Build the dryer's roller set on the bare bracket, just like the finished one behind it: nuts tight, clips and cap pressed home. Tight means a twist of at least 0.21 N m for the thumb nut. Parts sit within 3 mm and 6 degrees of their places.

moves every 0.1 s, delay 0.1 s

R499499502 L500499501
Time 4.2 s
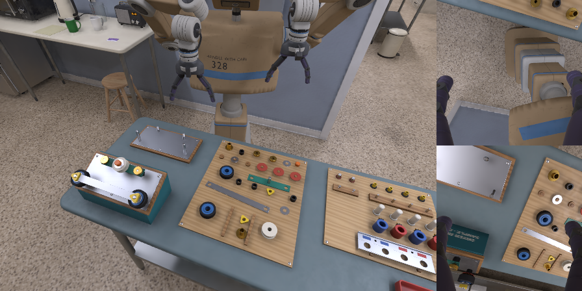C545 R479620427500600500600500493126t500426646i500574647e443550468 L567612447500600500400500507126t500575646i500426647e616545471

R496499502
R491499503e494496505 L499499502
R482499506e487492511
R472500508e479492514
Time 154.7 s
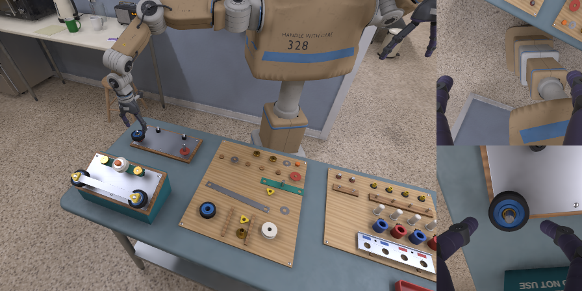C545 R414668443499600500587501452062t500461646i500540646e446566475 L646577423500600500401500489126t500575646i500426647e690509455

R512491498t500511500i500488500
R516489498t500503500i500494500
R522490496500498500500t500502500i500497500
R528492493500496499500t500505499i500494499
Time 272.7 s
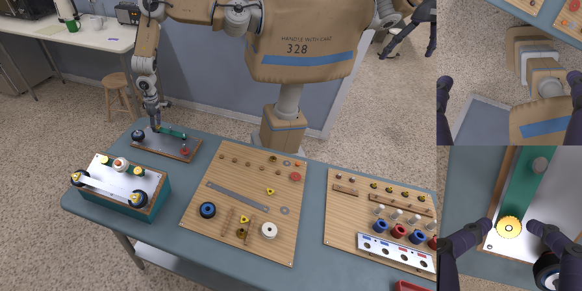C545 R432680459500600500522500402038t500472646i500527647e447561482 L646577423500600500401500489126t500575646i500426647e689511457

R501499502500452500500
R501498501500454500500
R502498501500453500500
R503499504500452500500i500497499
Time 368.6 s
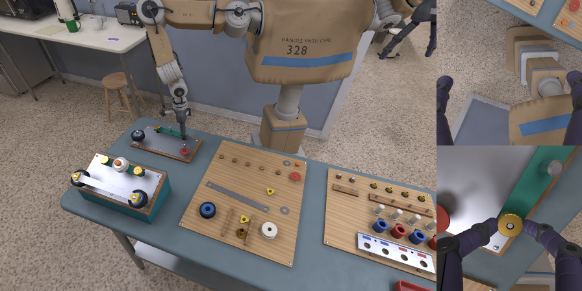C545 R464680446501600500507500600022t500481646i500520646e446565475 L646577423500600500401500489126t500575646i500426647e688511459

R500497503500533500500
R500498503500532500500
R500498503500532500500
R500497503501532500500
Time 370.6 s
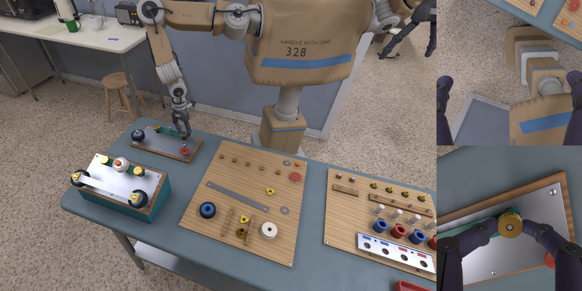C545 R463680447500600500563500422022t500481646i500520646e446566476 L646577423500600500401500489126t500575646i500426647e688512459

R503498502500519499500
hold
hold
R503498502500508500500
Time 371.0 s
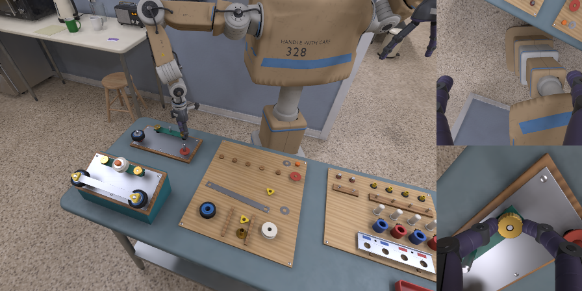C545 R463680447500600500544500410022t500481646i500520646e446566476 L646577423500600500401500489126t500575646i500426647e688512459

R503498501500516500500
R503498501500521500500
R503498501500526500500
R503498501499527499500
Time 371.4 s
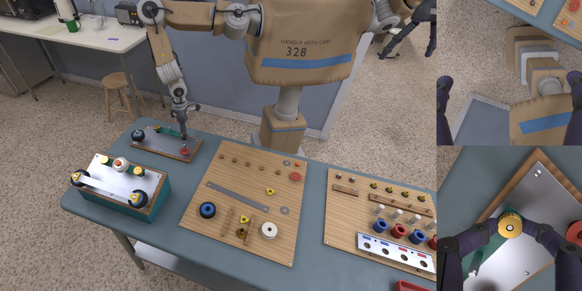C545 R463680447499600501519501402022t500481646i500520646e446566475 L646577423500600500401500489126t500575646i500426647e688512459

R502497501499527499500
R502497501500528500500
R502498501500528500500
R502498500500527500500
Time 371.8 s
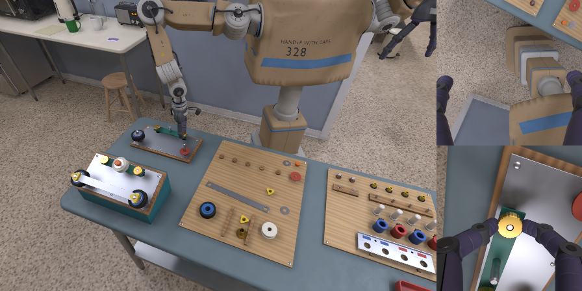C545 R464680447499600501478500403022t500481646i500520646e446566476 L646577423500600500401500489126t500575646i500426647e687512459

R502497500500528500500
R502497500499528500500
R502498500499526500500
R501497501500516500500
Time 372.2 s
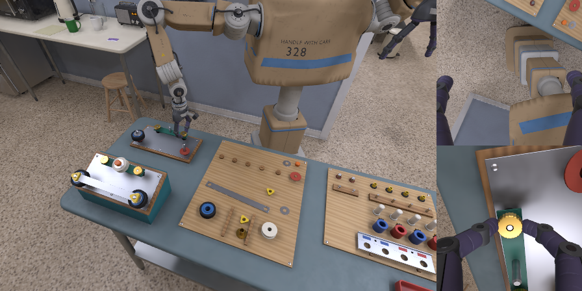C545 R464680446500600500437500423022t500481646i500520646e446566475 L646577423500600500401500489126t500575646i500426647e687512459

R501497501
hold
hold
Rt500515494i500478491
Rt500499500i500499500
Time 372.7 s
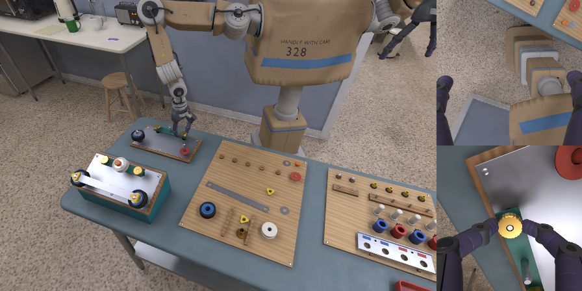C545 R464680446500600501433500425023t500481646i500521646e446566475 L646577423500600500401500489126t500575646i500426647e687512459

Rt500498500i500502500
Rt500496500i500504500
Rt500494500i500505500
Rt500494500i500505500
Rt500496500i500503500
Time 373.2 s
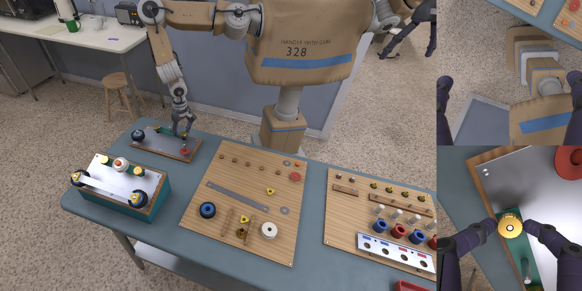C545 R464680446500600501433500426035t500474646i500526647e446566476 L646577423500600500401500489126t500575646i500426647e687512459

Rt500499500i500501500
R501499501500495500500
R501499501500485500500
R501498501499472500500e500502502
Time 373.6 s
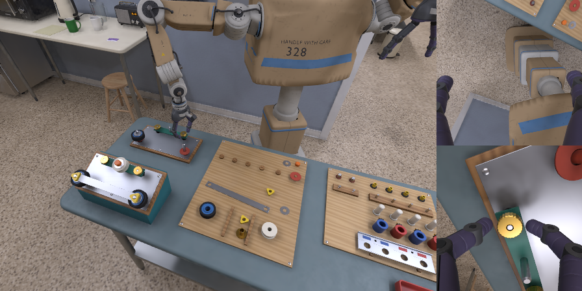C545 R464680446500600501438501422037t500473646i500527647e446566475 L646577423500600500401500489126t500575646i500426647e687512459

R501498501499459500500
R501499501500452500500
R501499501500451500500
R500499501500451500500
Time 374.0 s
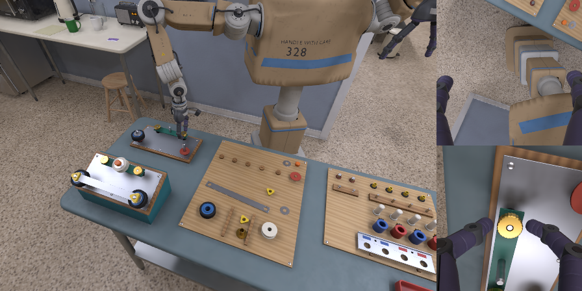C545 R464680447500600500505500400037t500473646i500527647e446566476 L646577423500600500401500489126t500575646i500426647e687512459

R501498501500450500500
R501498502500450500500
R501498502500451500500
R501498501500451501500e500502501
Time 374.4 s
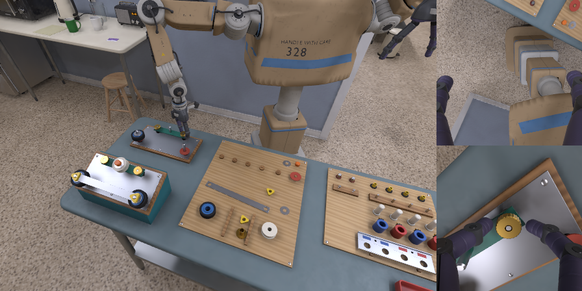C545 R464680447500600500572500431037t500473646i500527647e446565475 L646577423500600500401500489126t500575646i500426647e687512459

R501499501500450500500
R501499501500455500500
R500498501500467500500
R500498501500479500500
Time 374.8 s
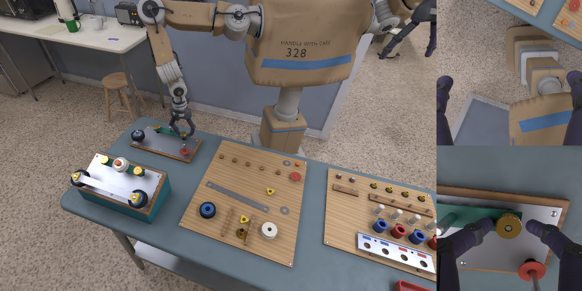C545 R464680447500600500599500483037t500473646i500527647e446565475 L646577423500600500401500489126t500575646i500426647e687512459

hold
hold
hold
Rt500505500i500495500
hold
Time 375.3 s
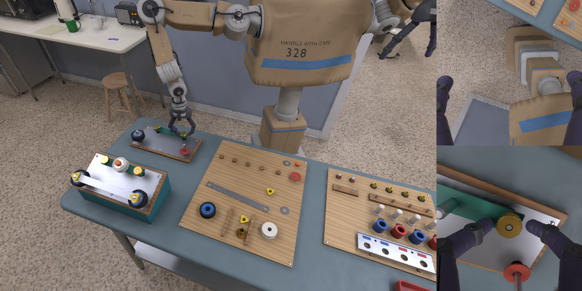C545 R463680447500600500600500496037t500473646i500527647e446565475 L646577423500600500401500489126t500575646i500426647e687512459

Rt500505500i500495500
Rt500505500i500495500
Rt500501500i500495500
Rt500505498i500493498
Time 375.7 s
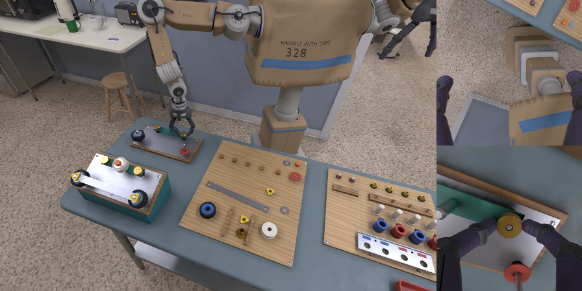C545 R463680447500600500600500496024t500479646i500520646e447565475 L646577423500600500401500489126t500575646i500426647e687512459

Rt500516493i500477490
Rt500527487i500464480
Rt500529485i500460476
Rt500529486i500460477
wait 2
R502498501500507500500
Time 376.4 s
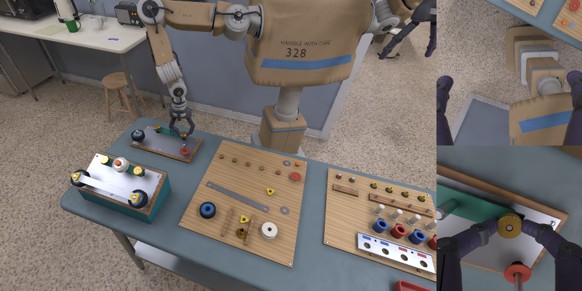C545 R463680447500600500600500496022t500481645i500519646e446565475 L646577423500600500401500489126t500575646i500426647e687512459

R502498501500515500500
R502498501499521500500
R502498501499525500500
R502498501500528500500
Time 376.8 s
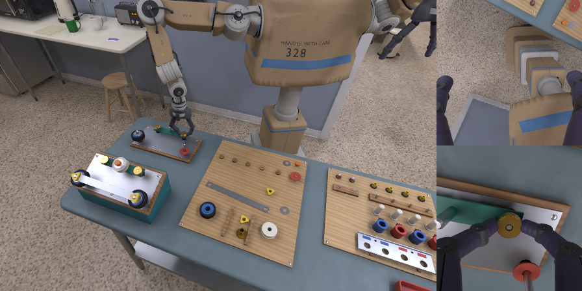C545 R463680447500600500596500471022t500481645i500519646e446565475 L646577423500600500401500489126t500575646i500426647e687512459

R502498501500528500500
R501499501500528500500
R501499501500527500500
R501498501500520500500
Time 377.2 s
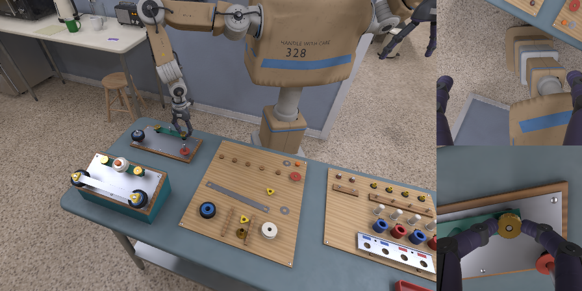C545 R463680447500600500576500435022t500481645i500519646e446565475 L646577423500600500401500489126t500575646i500426647e687512459

R501498501500513500500
R501498500500510500500
R501498500500510500500
R501498501500510500500
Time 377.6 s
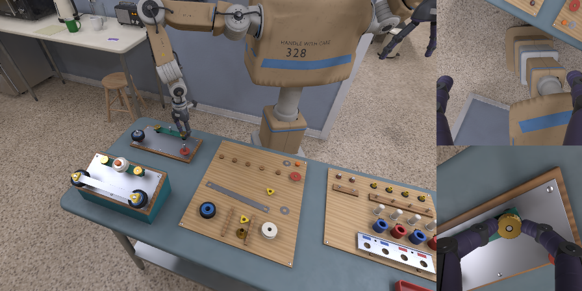C545 R464680447500600500560500420022t500481645i500519646e446565475 L646577423500600500401500489126t500575646i500426647e687512459

R501498501500510500500
R501498501500510501500
R501498501500510501500
R501498501499510500500e499502503
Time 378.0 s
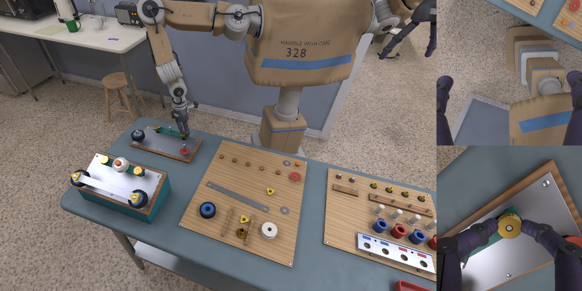C545 R464680447499600500549501413022t500481645i500519646e446565475 L646577423500600500401500489126t500575646i500426647e687512459

R501498501500498500500 Le499500499
Re500499496
Le497502501
R501499501e500498496
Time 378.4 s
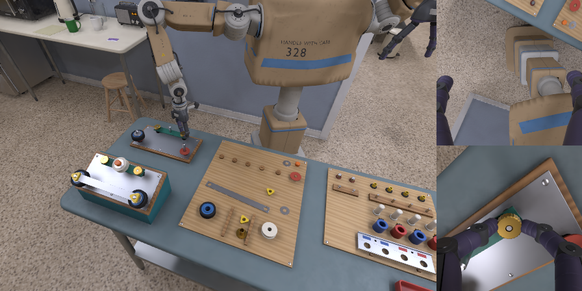C545 R464680447500600500550501414022t500481645i500519646e446566475 L646577423500600500401500489126t500575646i500426647e687512459

hold
R501499501500502500500
R501498501500508500500
R501498501500516500500
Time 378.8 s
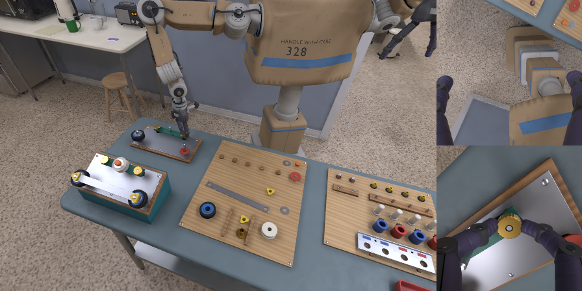C545 R464680447500600501546501411022t500481645i500519646e446565475 L646577423500600500401500489126t500575646i500426647e687511459

R501498501500522500500
R501498501500525501500
R501498501500520501500
R501498501499514500500
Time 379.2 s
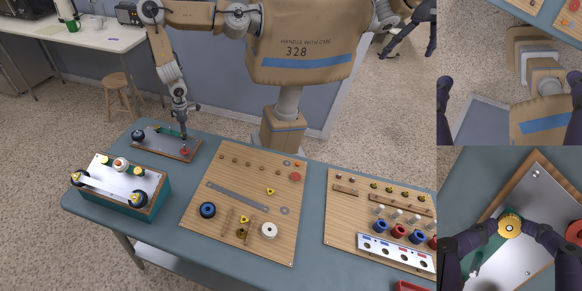C545 R464680447499600501516501401022t500480645i500519646e446565474 L646577423500600500401500489126t500575646i500426647e687511459

R501498501500500500500
hold
hold
hold
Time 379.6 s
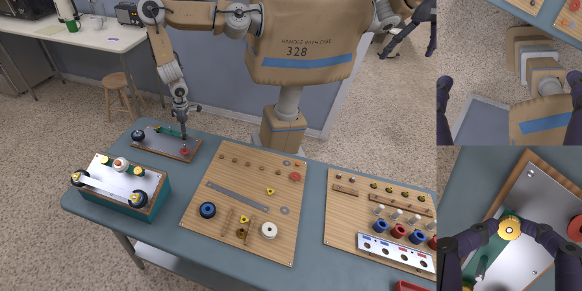C545 R464680447500600501516501401021t500481645i500519646e446565474 L646577423500600500401500489126t500575646i500426647e687511459

hold
R501499501500500500500
hold
R500498501
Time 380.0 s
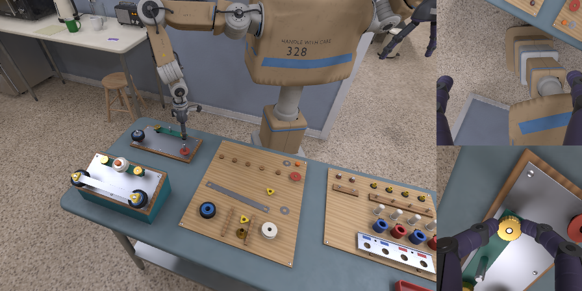C545 R464680447500600501515501401021t500481645i500519646e446565474 L646577423500600500401500489126t500575646i500426647e687511459

hold
hold
R501498501500500500500
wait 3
Rt500519492i500473487
Rt500504499i500493498
Rt500498500i500501500
Rt500497500i500503500
Rt500494500i500506500
Rt500492500i500509500
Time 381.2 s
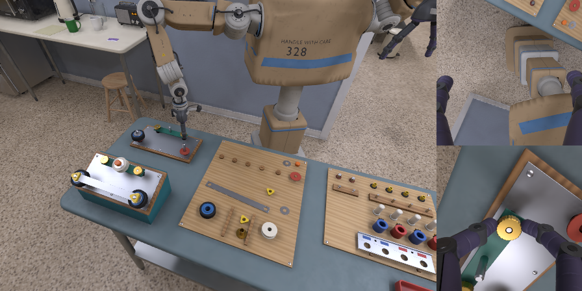C545 R464680447500600501515501401029t500477645i500522646e446565474 L646577423500600500401500489126t500575646i500426647e687511459

Ri500507500
hold
R500497501
R499492501500499501500i500500501
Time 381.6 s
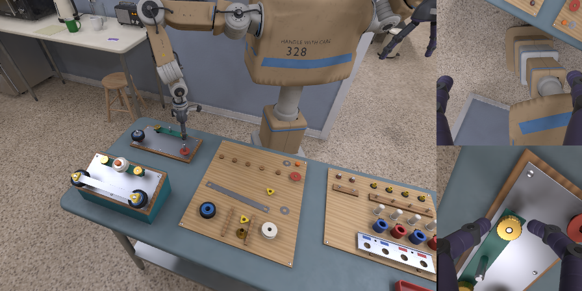C545 R464679447500600501516501401042t500470646i500529646e446565474 L646577423500600500401500489126t500575646i500426647e687511459

R498487501
R499483501
R501482501
R501484502
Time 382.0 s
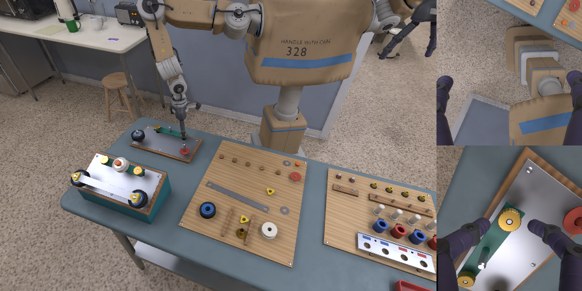C545 R464673447499600501516501401042t500470646i500529647e447562478 L646577423500600500401500489126t500575646i500426647e687511459

R501487502
R501492501
hold
hold
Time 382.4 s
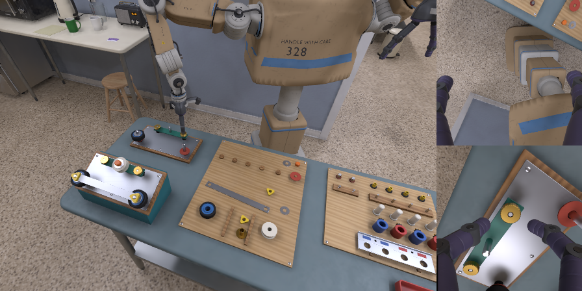C545 R464670447499600501516501401042t500470646i500529647e447560479 L646577423500600500401500489126t500575646i500426647e687511459

R503496500499499500500t500498501i500503500e499496496 Le503496496
R507493499499497500500t500492501i500508500
R511491498500496500500
R514490497500495500500t500495500
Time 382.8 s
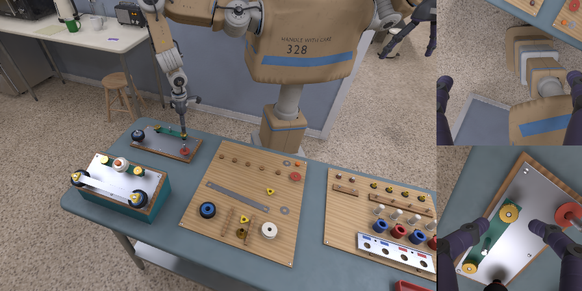C545 R466668446499600501519501402051t500466646i500533647e447559478 L646577423500600500401500489126t500575646i500426647e688510458

R519489496500493500500
R524489495500491500500
R529491492500489500500
R534494489500488500500
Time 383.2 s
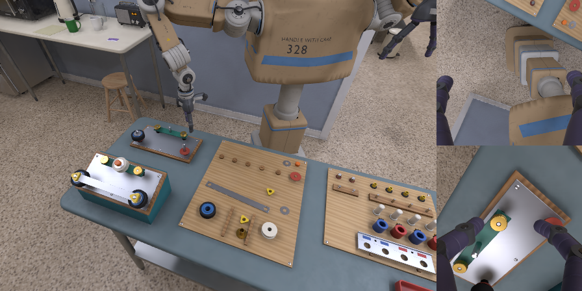C545 R474664444499600500531501405057t500463646i500536647e447562474 L646577423500600500401500489126t500575646i500426647e688510458

R538496486500486500500
R539497483500485500500
R537497481500486500500
R537497480500486500500e517528450
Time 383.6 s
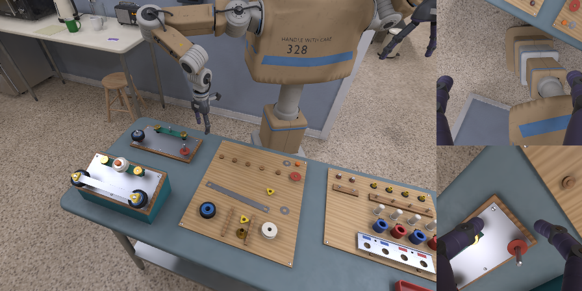C545 R490663436500600500550500413057t500463646i500537647e449575456 L646577423500600500401500489126t500575646i500426647e688510458

R536497479500486500500e522515446
R535497479500486501500e526502446 Le499500499
R537497480500486501500e531497448
R540498480500485500500e536493450
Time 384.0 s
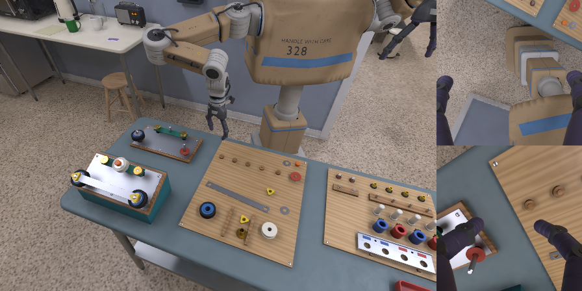C545 R508662425499600500570501428057t500463646i500537647e460578433 L646577423500600500401500489126t500575646i500426647e689510458

R539500481500485500500e537489456
R538499482500486500500e539485461 Le499501500
R540500482500486499500e542482465
R539501483500486499500e542485471
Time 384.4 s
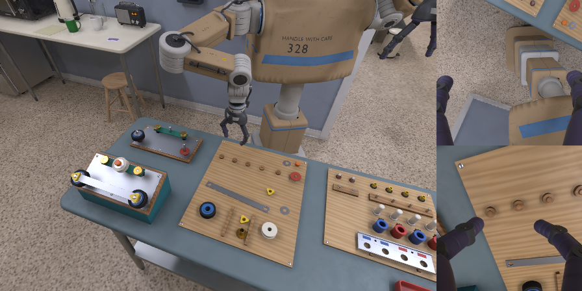C545 R525663416499600500584501445057t500463646i500537647e478572414 L646577423500600500401500489126t500575646i500426647e689510458

R538500482500485499500
R537502481500485500500
R538503482499486499500
R538505483499486499500
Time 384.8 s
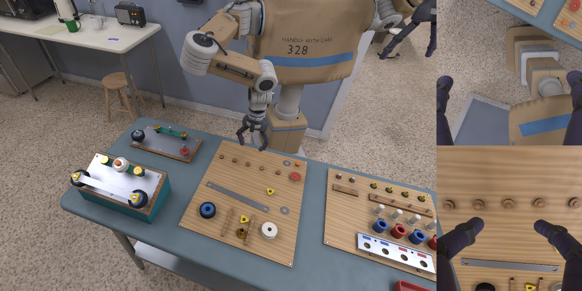C545 R541664407499600500594501465057t500463646i500537647e495571406 L646577423500600500401500489126t500575646i500426647e688510458

R538505484499485499500
R538506486500485500500
R538506486500486500500e540502494
R538507485499486499500 Le499500498
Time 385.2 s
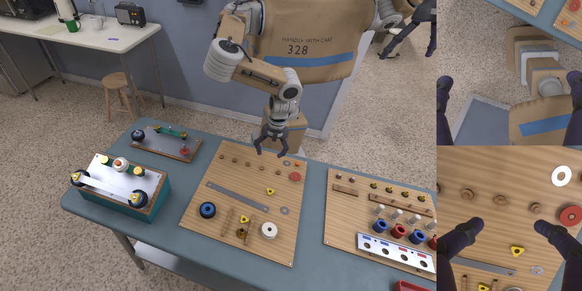C545 R558668400499600501599501487057t500463646i500537647e513573402 L646577423500600500401500489126t500575646i500426647e688511459

R535509486499486499500
R531511487499487499500
R526514490499489499500e528515503
R521513493499490499500
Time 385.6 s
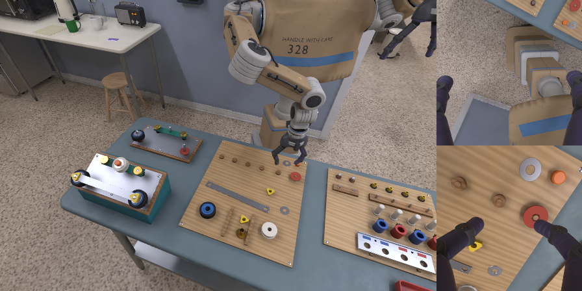C545 R573673393500600501600500507057t500463646i500537647e528576402 L646577423500600500401500489126t500575646i500426647e688510458

R516512495499492500500
R513511496499494500500
R510508498499495499500
R506505499499497499500
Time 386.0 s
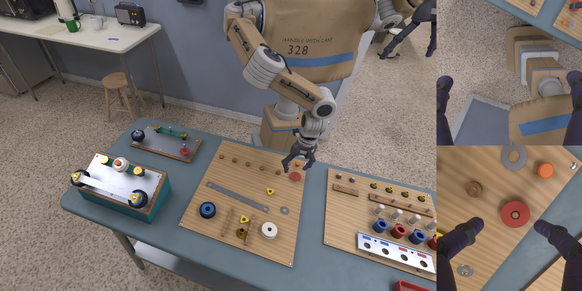C545 R579678391500600500598500518057t500463646i500537647e536580404 L646577423500600500401500489126t500575646i500426647e688510458

R502502500
R500500501500499500500
hold
R499498501
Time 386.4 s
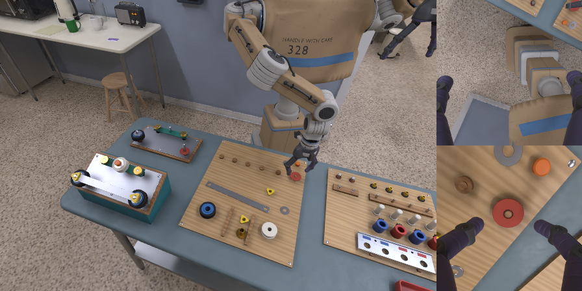C545 R580679391500600500598500519057t500463646i500537647e537580405 L646577423500600500401500489126t500575646i500426647e688510458

hold
hold
R498499501
R496499501
hold
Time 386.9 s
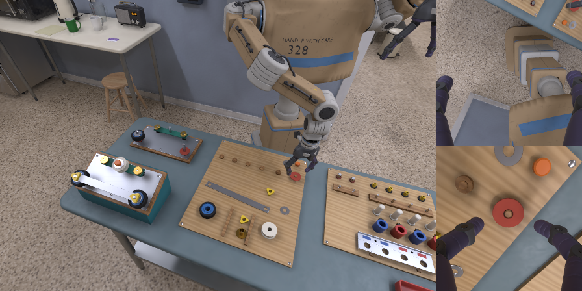C545 R580679391500600500598500519057t500463646i500537647e536580404 L646577423500600500401500489126t500575646i500426647e688510458

hold
R500501502 Le502496495
R500504502
R500507502
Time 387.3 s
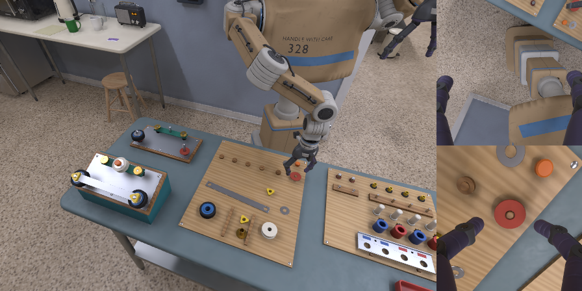C545 R580680391500600500598500519057t500463646i500537647e537580405 L646577423500600500401500489126t500575646i500426647e689509457

R499510502
R499509502
R499509501
R499507501
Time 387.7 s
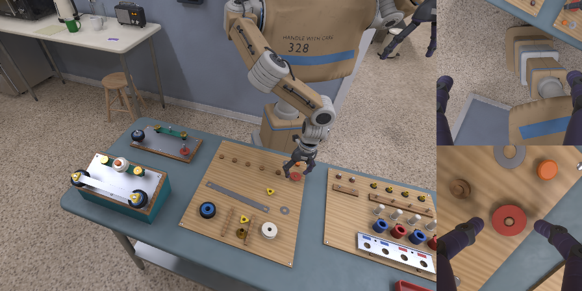C545 R580685391500600500598500519057t500463646i500537647e538584406 L646577423500600500401500489126t500575646i500426647e689509457

R499505501
hold
hold
hold
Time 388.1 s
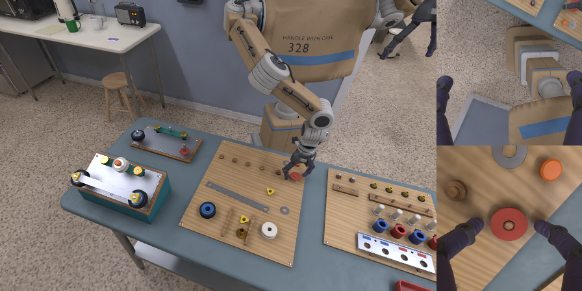C545 R580687391500600500598500519057t500463646i500537647e539585406 L646577423500600500401500489126t500575646i500426647e689509457

Rt500505500i500495500
hold
R499499502t500505500i500495500
Rt500506500i500494500
Rt500506500i500494500
Rt500506500i500494500
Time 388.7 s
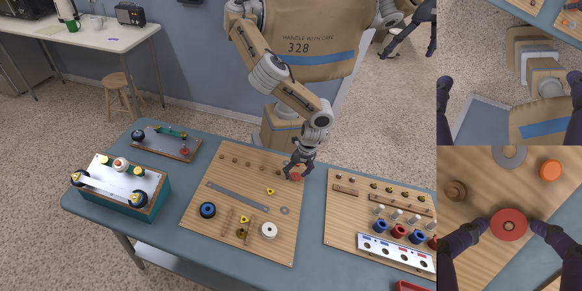C545 R580687391500600500598500519044t500470646i500530647e539585406 L646577423500600500401500489126t500575646i500426647e689509457

Rt500501500i500499500
Rt500504498i500494498
Rt500507498i500489497
hold
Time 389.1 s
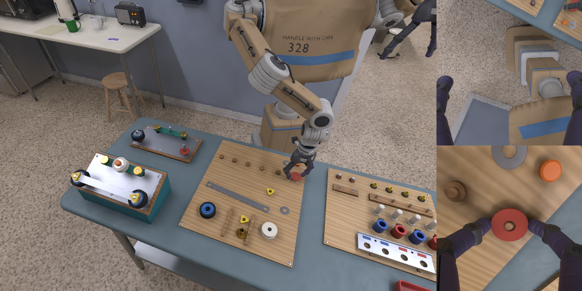C545 R580687391500600500598500519039t500472646i500528647e539585406 L646577423500600500401500489126t500575646i500426647e689509457

Rt500507498
hold
hold
R499496501
